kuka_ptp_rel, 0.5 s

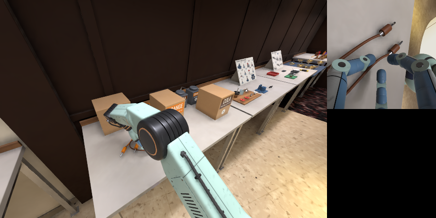R joints -19 40 65 150 -101 25, 483 47 55, -36 -59 -72, -93 14 35, 24, tips 0 -20 147, 18 10 146, -18 10 147. Torso joints 154. Base. Camera 63 174 564, 76 -34 -55, -41 -91 0

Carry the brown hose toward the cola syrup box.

PTP_REL {A1 0.14, A2 0.00, A3 -0.01, A4 0.01, A5 0.07, A6 -0.16}
GRIP(24.7)
SET_base({forward 3.0, left -15.2, turn_left 0.04})
